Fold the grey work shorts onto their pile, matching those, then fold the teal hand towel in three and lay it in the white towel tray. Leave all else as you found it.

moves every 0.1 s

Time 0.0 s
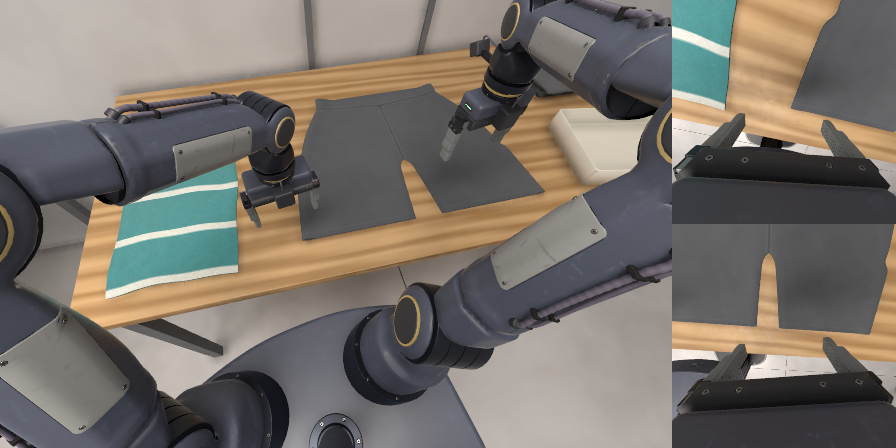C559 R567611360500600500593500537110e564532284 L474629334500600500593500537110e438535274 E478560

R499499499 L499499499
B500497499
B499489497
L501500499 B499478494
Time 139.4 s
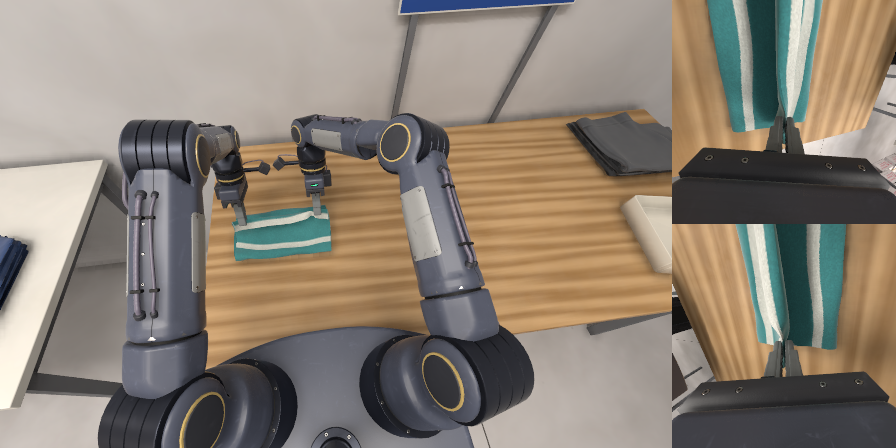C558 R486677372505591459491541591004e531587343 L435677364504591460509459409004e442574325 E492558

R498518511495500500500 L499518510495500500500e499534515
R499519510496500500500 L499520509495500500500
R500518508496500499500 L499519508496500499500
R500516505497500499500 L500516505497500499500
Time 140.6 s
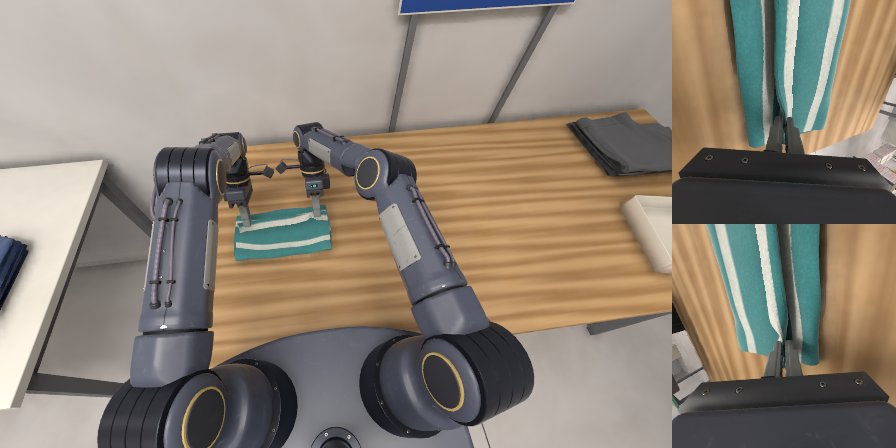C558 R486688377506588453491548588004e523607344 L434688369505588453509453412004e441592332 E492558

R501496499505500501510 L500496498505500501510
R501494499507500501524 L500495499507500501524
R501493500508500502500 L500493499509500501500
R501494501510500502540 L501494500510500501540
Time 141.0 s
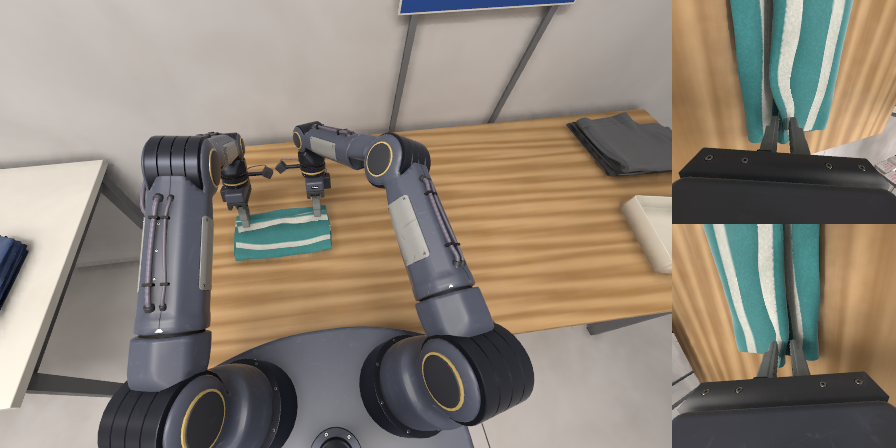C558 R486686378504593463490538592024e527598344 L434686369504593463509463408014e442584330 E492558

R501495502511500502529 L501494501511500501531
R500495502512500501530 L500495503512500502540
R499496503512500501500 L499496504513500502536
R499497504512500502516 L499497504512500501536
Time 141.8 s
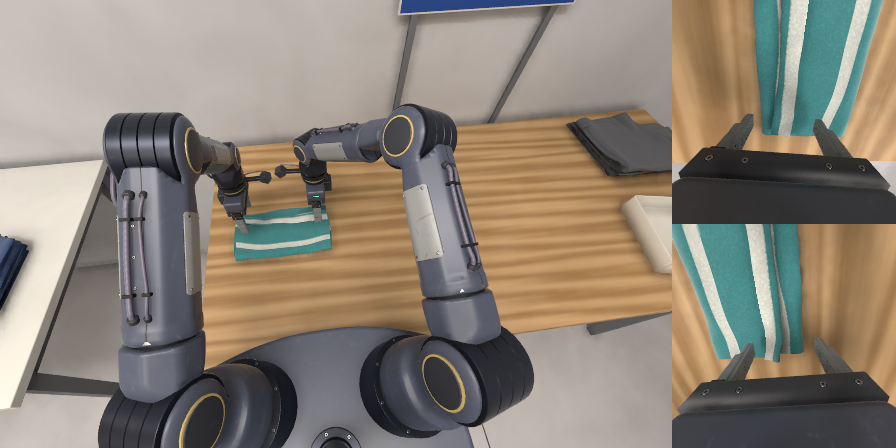C558 R485685382501600495489505599090e531580341 L434684373501600495510495401090e442569323 E492558

R500499502506500501500 L500499503507500501500
R500499501504500501500 L500499501504500501500e505499500
R500499500502500500500
hold
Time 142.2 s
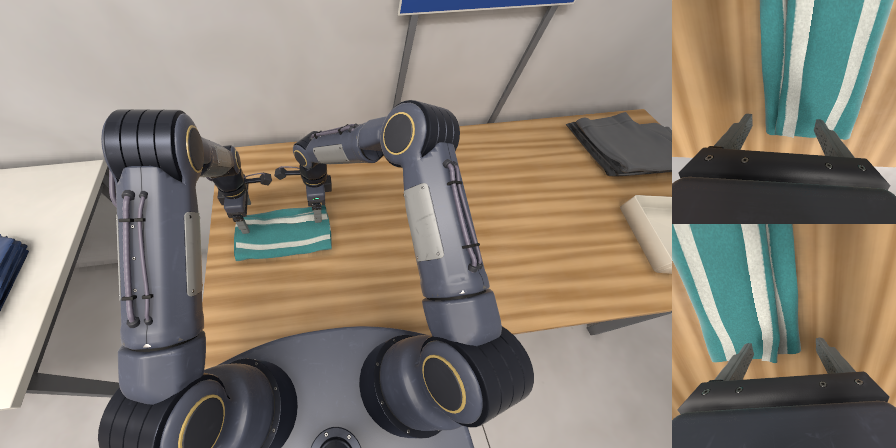C558 R485685382500600500489500599090e531578340 L434684373500600500510500401090e443567321 E492558

L500500499
R501500499
hold
R499501498 L502500499
R497502497 L503502499
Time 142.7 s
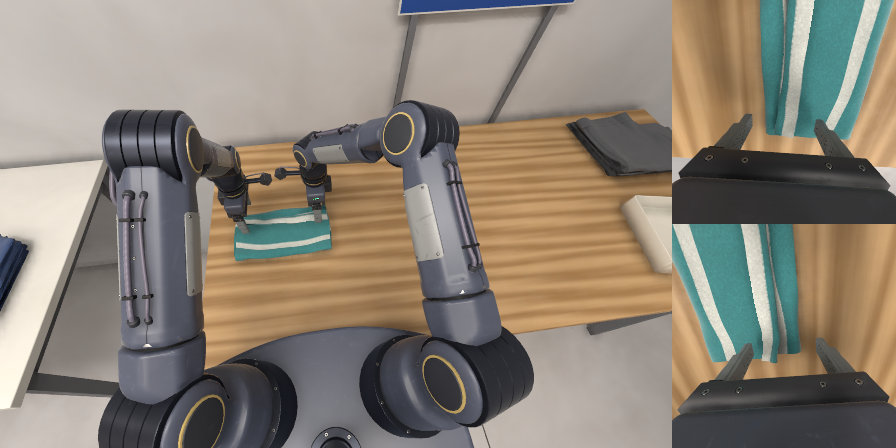C558 R485685382500600500489500599090e531578339 L434685373500600500510500401090e443567322 E492558

R494505496 L505505500
R492507496 L506507501
R491508495 L507508503
R490507495 L507508504
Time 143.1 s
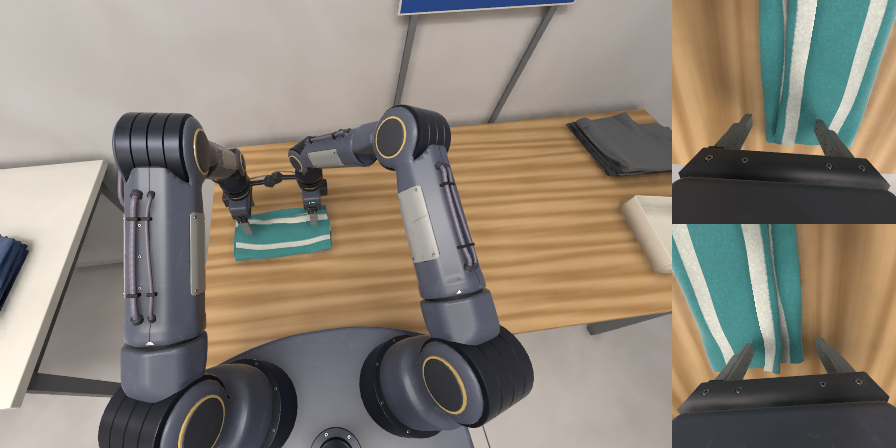C558 R482688381500600500489500599090e528580340 L436688374500600500510500401090e445569323 E492558

R493506497 L505506504
R495504499 L503504504500499499500
R498501501 L501501505
R499499503 L500500506500500500500
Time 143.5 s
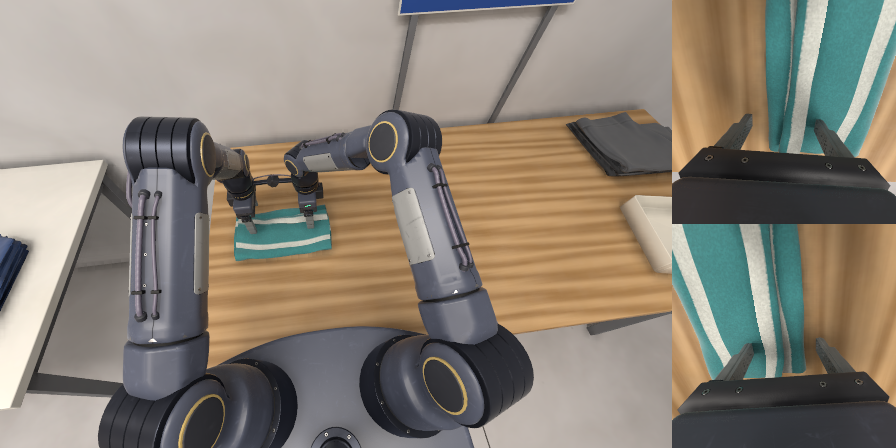C558 R479690381500600500489500599090e526582340 L438690376500600500511500401090e445572325 E492558

R500499507 L499499509
R499500510 L499499510
R499499512 L499499511
R499499512 L499499511
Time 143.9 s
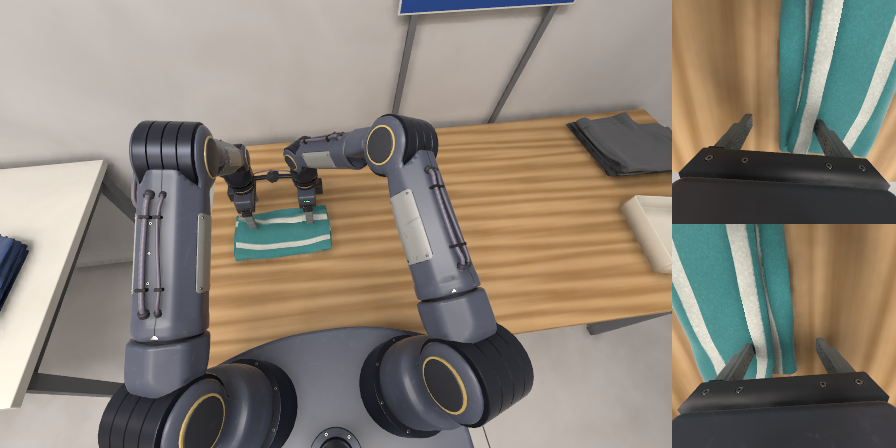C558 R479690384500600500489500599090e525585341 L437690380500600500511500401090e445575326 E492558

R499499512 L499499510
R499498511 L499498510
R499497510 L499497510
R499496510 L499496510
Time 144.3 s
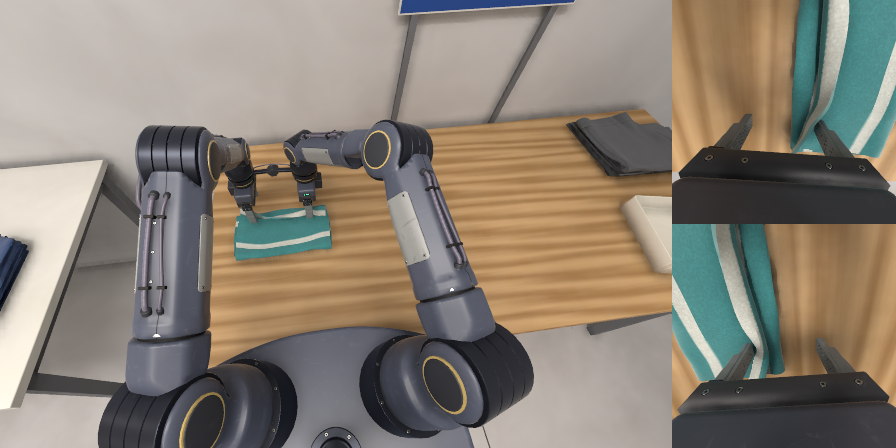C558 R478689390500600500489500599090e524589342 L437689386500600500511500401090e444578327 E492558

R499495510 L499495510
R500494509 L499494509
R500494509 L500493509
R499493508 L500493508
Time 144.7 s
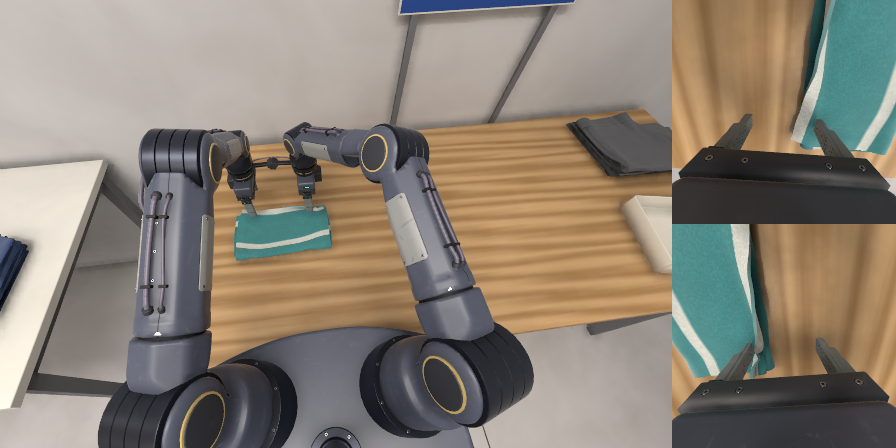C558 R478687394500600500489500599090e524591342 L436687390500600500511500401090e444580328 E492558

R499493507 L500493507
R499494505 L499494506
R500495503 L499495503
R500496502 L500497502
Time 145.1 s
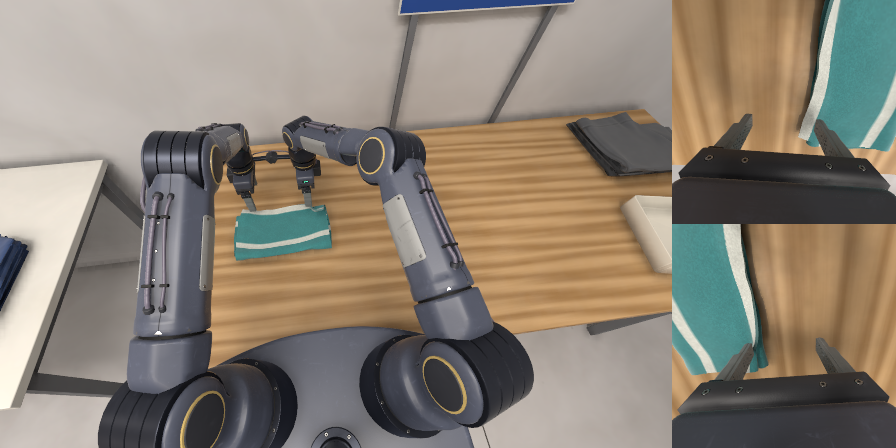C558 R478685397500600500489500599090e523592342 L436685393500600500511500401090e444581329 E492558

hold
hold
hold
hold
R500499498 L500497499
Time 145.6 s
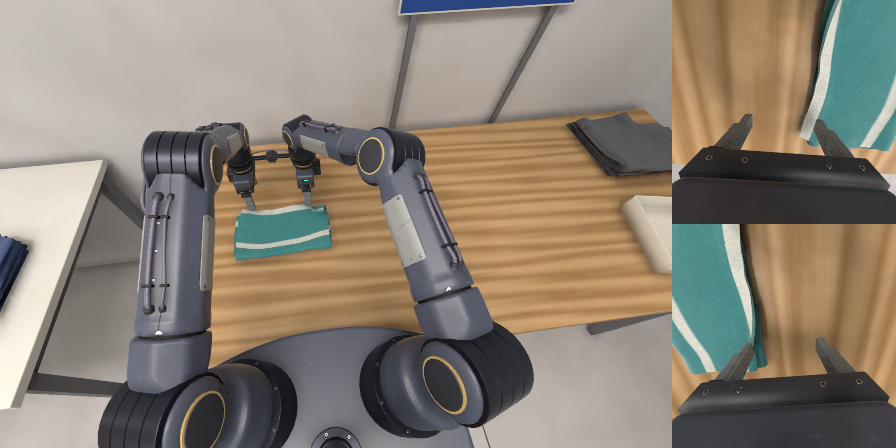C558 R477685398500600500489500599090e523593342 L436685393500600500511500401090e444581329 E492558

R499499496 L500496498
R498499492 L500494496
R498499489 L500492495
R498499487 L499490494
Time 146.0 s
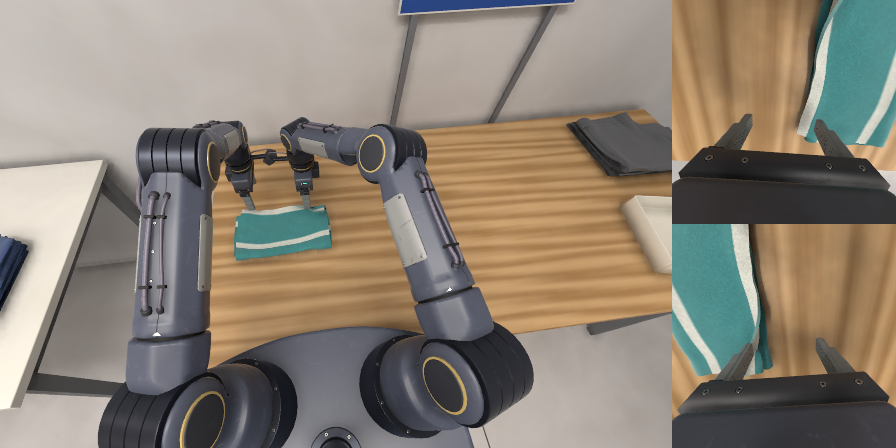C558 R476685394500600500489500599090e523590342 L436682392500600500511500401090e444579328 E492558

R499499486 L499490493
R500499485 L499490491
R501499485 L500491490
R504500484 L500493490
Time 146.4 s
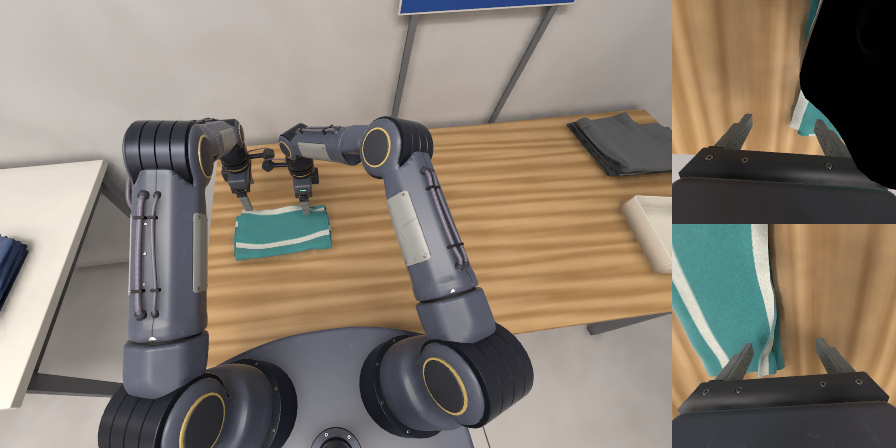C558 R476685388500600500489500599090e524586341 L435679389500600500511500401090e443574325 E492558

R507502483 L500496489500500500496
R510503486 L499498487e503493496
R512504488500501500500 L500499485500500500492
R513504494 L501499482
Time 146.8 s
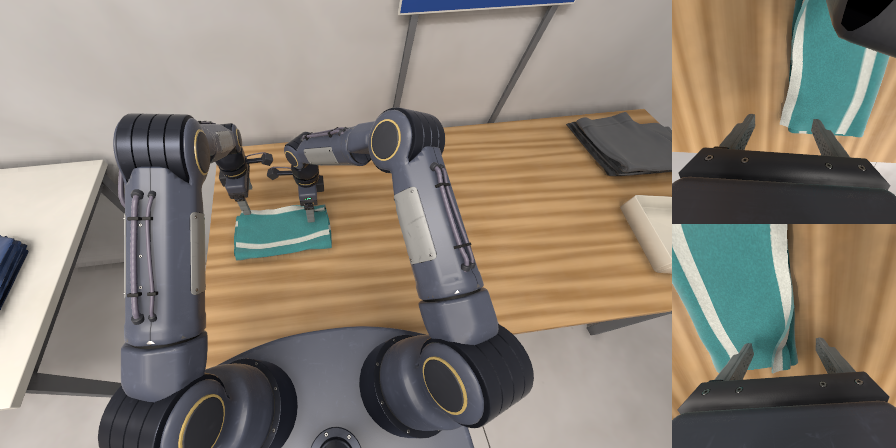C558 R480686384500600500490500599090e527581340 L435678384500600500511500401082e444570323 E492558

R513505499 L500499480500500500496
R514505502 L500499477
R512505502 L501499476500500500496
R508503502 L501499475
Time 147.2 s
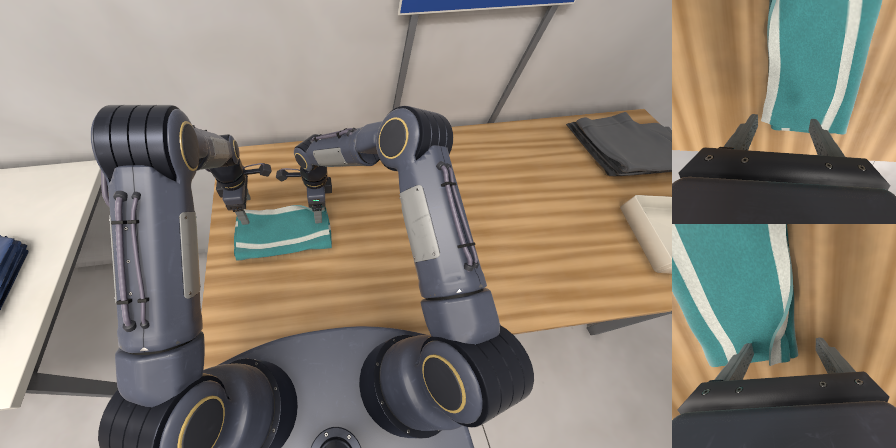C558 R486689384500600500490500600090e530581341 L435678374500600500511500401074e443564319 E492558

R504501503 L501499475500500500496
R501499506 L501499474
R500499509 L501499476500500500495
R499499512 L501499477
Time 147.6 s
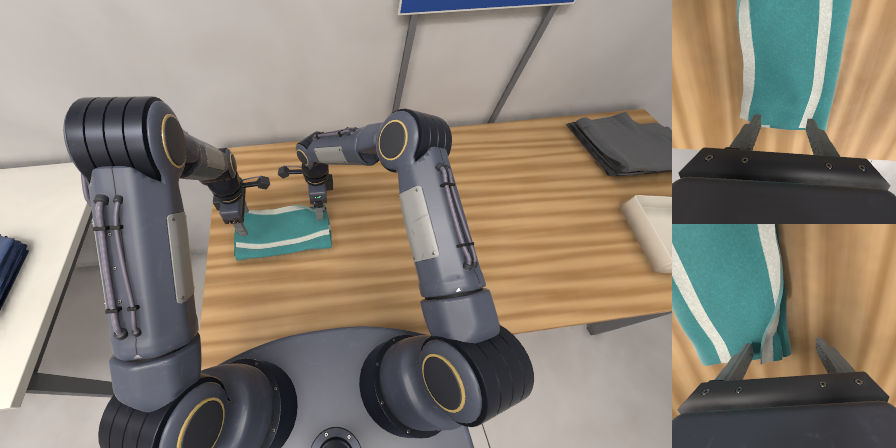C558 R486689387500600500490500600090e530583341 L435678365500600501511500401065e443558315 E492558

R499499512 L501499479499500501496
R499499512 L500499483
R499499513 L500500486500500500500
R499499512 L500500489
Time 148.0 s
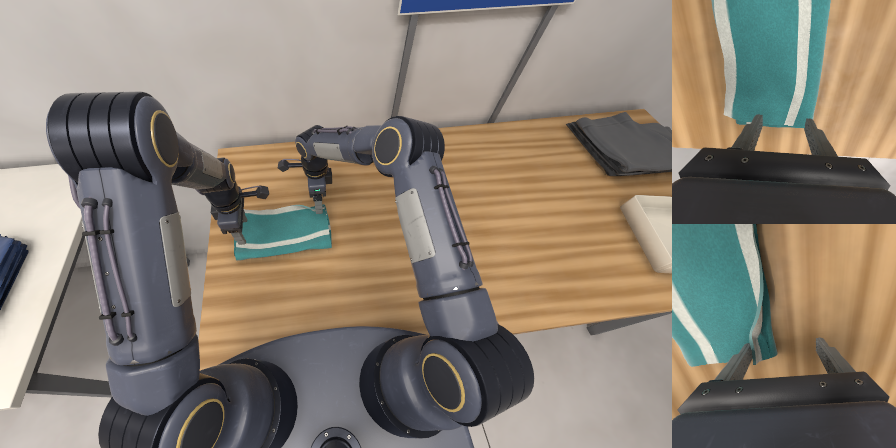C558 R485689393500600500490500600090e529588343 L435678357500600500511500401061e442555312 E492558

R499498511 L501500492
R500498510 L501501493
R500498510 L500503494
R499497510 L500504494
